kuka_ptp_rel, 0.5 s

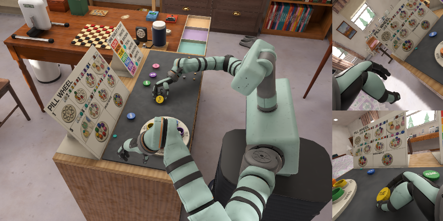R joints 40 68 -16 113 107 -51 65, 550 -175 28, -12 84 -53, 99 9 -9, 22, tips 13 15 104, 12 63 106, 5 37 53. L joints 105 99 -52 116 124 -99 73, 510 299 210, 0 0 -100, -100 7 0, 45, tips 13 -11 105, 18 -69 106, 3 -68 105. Torso joints 113. Camera 325 713 881, 15 -68 -72, -98 -22 1

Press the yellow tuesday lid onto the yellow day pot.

R: PTP_REL {A1 -0.30, A2 -0.31, A3 -0.09, A4 -0.09, A5 -0.15, A6 0.24, A7 -0.31}
R: GRIP(22.8)
R: SET_thumb({thumb_x 0.0, thumb_y -7.5, thumb_z 1.3})
R: SET_index({index_x -0.7, index_y 7.7, index_z 0.8})
R: SET_middle({middle_x 0.0, middle_y -0.1, middle_z -1.0})
L: GRIP(45.6)
